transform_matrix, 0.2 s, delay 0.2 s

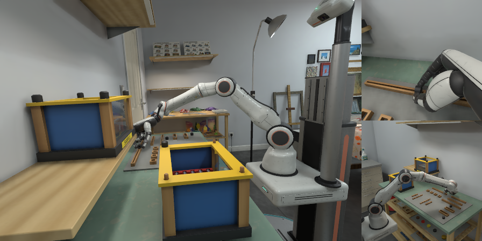R 771 -159 40, 6 65 -76, 100 -4 4, 6, tips 22 46 176, 22 83 178, 9 62 94, -14 58 83, -30 58 75. Base. Camera 599 813 342, -7 -98 -18, -100 8 -5
matrix: 0.010 0.998 0.056 0.771 0.763 -0.044 0.645 -0.159 0.647 0.036 -0.762 0.040; gripper: 0.006; thumb: 0.022 0.046 0.176; index: 0.022 0.083 0.178; middle: 0.009 0.062 0.094; ring: -0.014 0.058 0.083; little: -0.030 0.058 0.075
base: 0.000 0.000 0.000

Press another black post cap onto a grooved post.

matrix: 0.010 0.998 0.056 0.770 0.763 -0.044 0.645 -0.160 0.647 0.036 -0.762 0.046; gripper: 0.000; thumb: 0.023 0.057 0.173; index: 0.024 0.073 0.175; middle: 0.009 0.063 0.089; ring: -0.015 0.060 0.080; little: -0.030 0.059 0.073
